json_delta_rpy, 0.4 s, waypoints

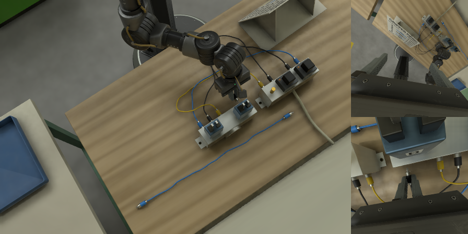R 463 -321 42, 23 -12 -97, -47 -88 0, 12. L 457 0 571, 0 0 -100, 0 -100 0, 110. Base. Camera 535 -691 1111, -19 18 -96, 87 48 -8

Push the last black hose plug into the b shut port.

{"right": {"position": {"x": 1.3, "y": -1.0, "z": 0.1}, "rotation": {"roll": 0.0, "pitch": 0.0, "yaw": -0.1}, "grip": 0.00}, "left": {"position": {"x": -0.2, "y": 0.4, "z": 0.1}}, "base": {"forward": 0.2, "left": 0.0, "turn_left": 0.0}}
